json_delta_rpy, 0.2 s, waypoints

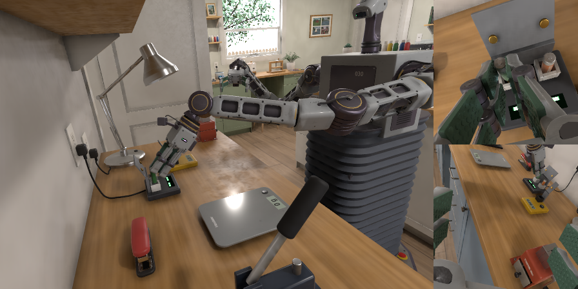R 464 -360 232, 49 79 -37, 86 -51 6, 112. L 907 57 88, 67 0 -74, 0 -100 0, 13. Camera 955 749 403, -30 -88 -36, -93 35 -8

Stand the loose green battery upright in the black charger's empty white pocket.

{"right": {"position": {"x": 0.0, "y": -0.1, "z": 0.0}, "rotation": {"roll": 0.0, "pitch": -0.1, "yaw": 0.0}}, "left": {"position": {"x": -0.1, "y": 0.3, "z": -5.1}, "rotation": {"roll": -0.3, "pitch": -0.2, "yaw": -0.5}, "grip": 0.01}}
